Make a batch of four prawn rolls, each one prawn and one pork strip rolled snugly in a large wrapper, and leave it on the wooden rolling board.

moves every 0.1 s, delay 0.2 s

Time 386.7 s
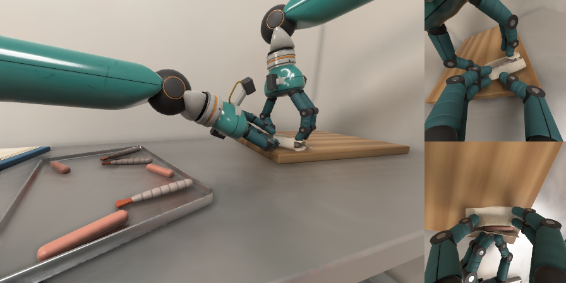C512 R543517344514599494554487417057t500462646i512536646m488537647e593440305 L532518339584539538519544412013t500516646i512486647m488485647e419485280 E482512

L501501500512501507500
L501501499512501507500
L501502500512501507500t500501500
L501503500512501506500
L500503500512501506500t500502500
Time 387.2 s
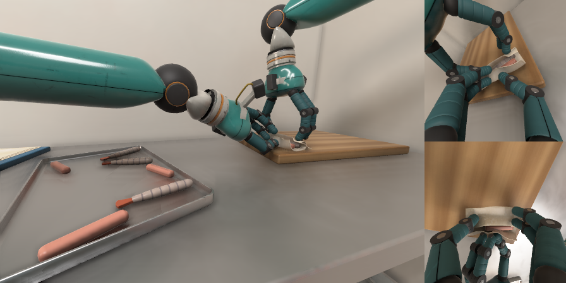C512 R543517344514599494554487417057t500462646i512536646m488537647e593440305 L532518339580540545510565424010t500514645i512486647m488486647e419488279 E482512

L500504501512501507500
L501505502512501506500t500503501
L502506503511502505500t500504501e502505500
L503506503508502504500t500505501
L503506505505502502500
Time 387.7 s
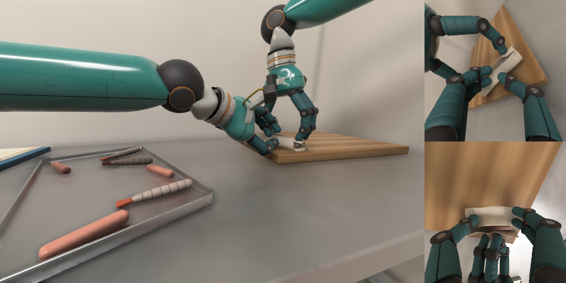C512 R543517344514599494554487417057t500462646i512536646m488537647e593440306 L533517338577538551500580440009t500513645i512486647m488486647e420491279 E482512

L504505505t500506502
L505506505
L506505504501501500500t500505502
L507505503t500505502
L508505503t500505502
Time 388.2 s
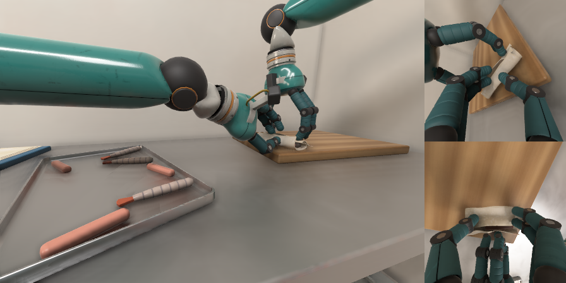C512 R543516344514599494554487417058t500462646i512536646m488537647e594440306 L534516339577538551496583444011t500514645i512486647m488486647e421488280 E482512

L508505502
L508506502
L508506502
L507506502
L506507502
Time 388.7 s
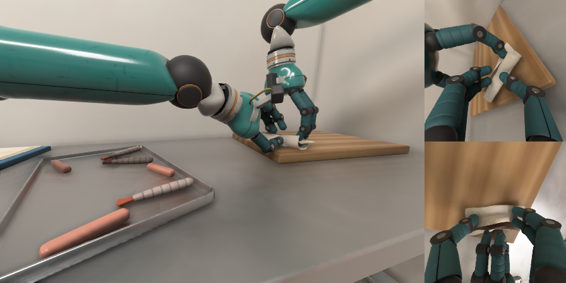C512 R543516344514599494554487417058t500462646i512536646m488537647e594440306 L536515339577539550495583444013t500516646i512486647m488486647e423487281 E482512

L505507502501499498500
Lt500502500
L504507501
Lt500504499i500497500m500497499
R501499501 L501504501t500511499i500492500m500492500
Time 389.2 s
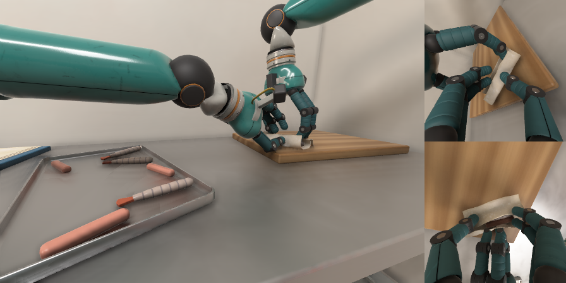C512 R543516344514599494554487417058t500462646i512536646m488537647e594440306 L537515340577539550495583444013t500517646i512486647m488486647e423487281 E482512

R501498501 L498501501t500512499m500492500
R501497501 L495501500498499497500t500513500
R500496500 L492502499495498496500t500510500
R500496499 L493502499492497495500
R501497500 L494502499490497494500t500505501
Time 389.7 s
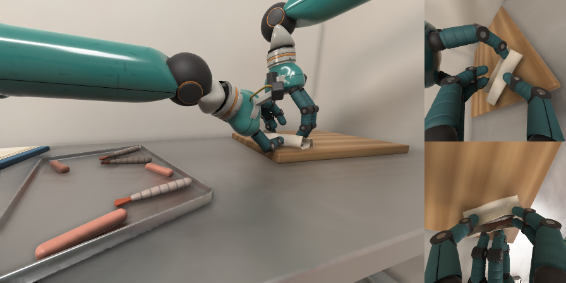C512 R543515344514599494554487417058t500462646i512536646m488537647e594440305 L535514340578538550497582442029t500525645i512479647m488479647e421487280 E482512

R502497500 L494502500489498493500t500502501
R501497500 L493501500489498493500t500501501
R501497500 L494501501489498494500t500499501
R500496501501500501500 L496501501489498495500t500498501
R500495501502500501500e503495496 L496500501489497495500t500496500
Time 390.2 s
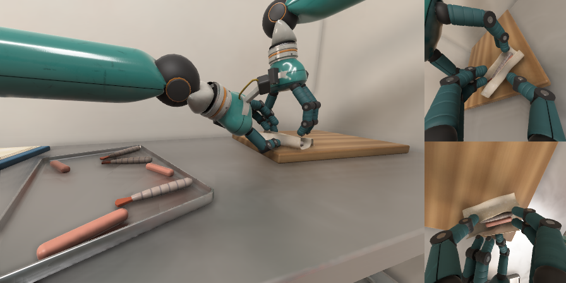C512 R544513344514599494554487417058t500462646i512536646m488537647e594439304 L532515339580539546509568428033t500529645i512478647m488478647e418486279 E482512

R501495500502500501500 L496499501489497494500t500496500
R502495499502500501500 L496500501490498494500t500496500e498492501
R503496500503500501500 L497500501490498494500
R503495500503500501500 L498501501489498494500t500499500
R503495500502500501500 L499502501489498495500
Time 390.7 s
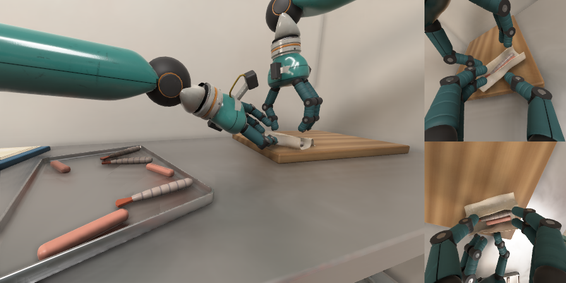C512 R544511344512599497554491417058t500462646i512536646m488537647e596438303 L530515340582539542518552417029t500524646i512478647m488478647e417484280 E482512

R503495500502500501500 L499502501489498495500
R503495501502500501500 L499503500489498495500
R502496501502500501500 L499503500491498495500
R501497500 L500502500494498496500
R501499500 L500501500497499498500
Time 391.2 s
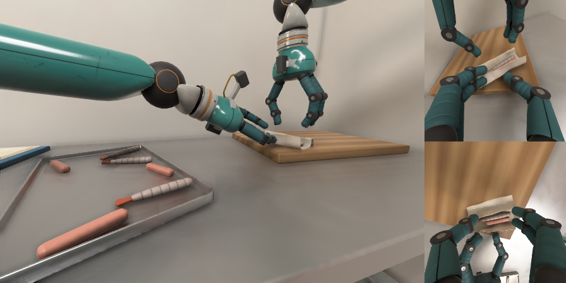C512 R546508345510599502555496416058t500462646i512536646m488537647e600438300 L529516340584539537527530408028t500523646i512478647m488478647e416484279 E482512

hold
hold
R500500500
hold
R500500500501504501500 L499500500
R499500500501508501500 L497500500
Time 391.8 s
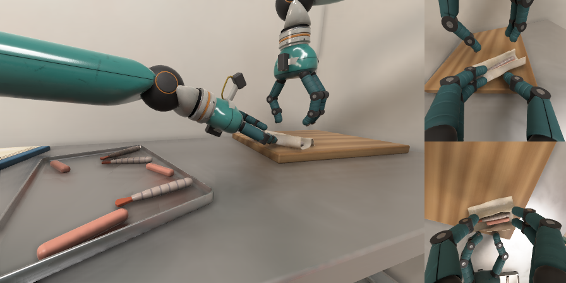C512 R546507345510599503555497416058t500462646i512536646m488537647e600438300 L529516340585538537529525408028t500523646i512478647m488478647e416485279 E482512

R499499500500512501500 L494499499500501500500
R498499500500516501500 L492499498
R498500500500518501500e498497500 L491499499500501500500
R498500500500519502500 L493499499
R498499501500519502500 L493499498500501500500
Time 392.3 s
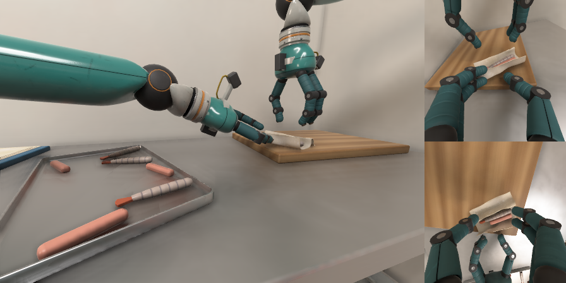C512 R546507345508600501532498405058t500462646i512536646m488537647e600437300 L526516340585538536527525407028t500523646i512478647m488478647e414487278 E482512

R499499501500518501500 L493499498500501500500
R499499500500518501500 L492499498500501500500
R499499500500518501500 L493499498500501500500
R498499500500518502500e499497499 L493499498500502500500
R498500500500518502500 L493499498500502500500
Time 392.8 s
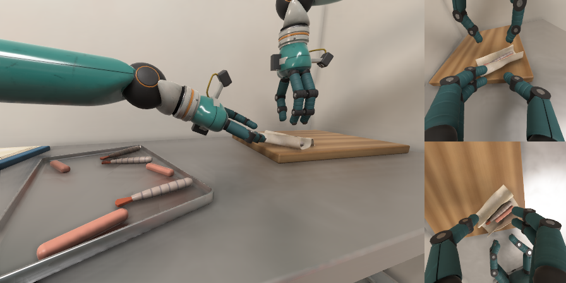C512 R545506345505600499500499400058t500462646i512536646m488537647e600437300 L522515339586538534526525407028t500523646i512478647m488478647e411488276 E482512

R498499501501518501500 L493500499500502500500
R499500501501519501500 L493500499500503500500
R499500501500519502500 L494500499500503500500
R500500500500518502500 L494499499500503499500
R500500500500518501500 L494499499500503500500
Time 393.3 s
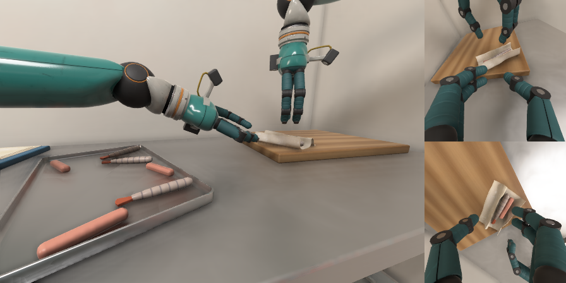C512 R544506345502600499465500406058t500462646i512536646m488537647e600436299 L518515338587538530522525406028t500523646i512478647m488478647e408491274 E482512

R500500500500518501500e501497498 L493500499500503500500
R500500501500518501500 L493499500500503500500
R500500501500518501500 L494500499500503500500
R500501501500518500500 L495500499500503500500
R500500500500518500500 L494500499500503500500
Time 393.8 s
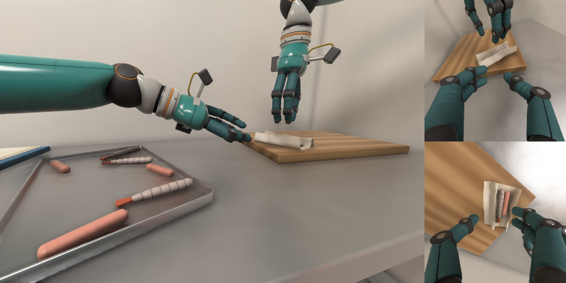C512 R544506346499600499432498426058t500462646i512536646m488537647e601436299 L514515337589538525516525405028t500523646i512478647m488478647e407495272 E482512

R500500500500518500500 L495499499
R500500501500518500500 L496499499500502500500
R501501501500519499500e498496499
R501501500500519499500
R500500500500518500500
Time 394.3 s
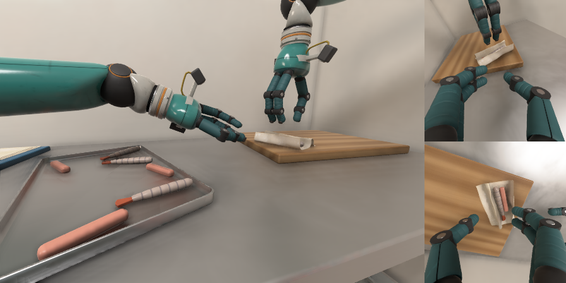C512 R544507346499600499411499455058t500462646i512536646m488537647e600436299 L512515337590538521512525404028t500523646i512478647m488478647e406496271 E482512

R501500500500518501500
R501500501500518500500
R500500501500518500500
R500500501500518500500
R500500500500518500500e499496499
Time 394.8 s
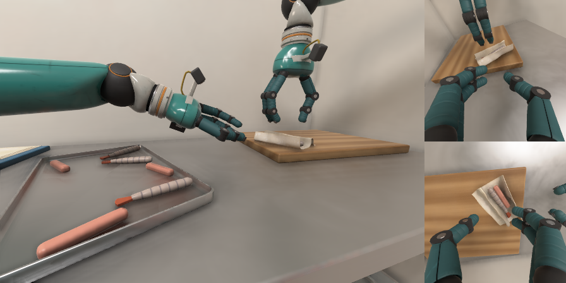C512 R544506346499600499401499489058t500462646i512536646m488537647e601435298 L512514337590538521512525404028t500523646i512478647m488478647e406496272 E482512

R500501500500518500500
R499502500500518500500
R500502500500518500500
R500501500500518500500
R501502500500519500500e501504501 L500500500
